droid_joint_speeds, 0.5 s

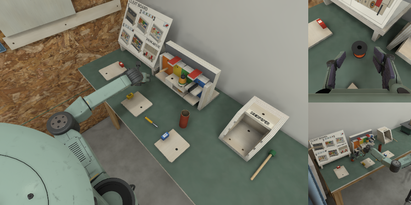R joints -86 96 88 96 119 60 -54, 794 419 62, 59 39 -70, 55 -83 0, 76. Torso joints 606. Base. Camera 263 -135 784, 46 40 -79, 63 -78 -3

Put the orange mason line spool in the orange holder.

[0.13, -0.09, 0.07, -0.23, 0.06, -0.10, 0.07, 0.37, 0.000, 0.000, 0.000, 0.000]
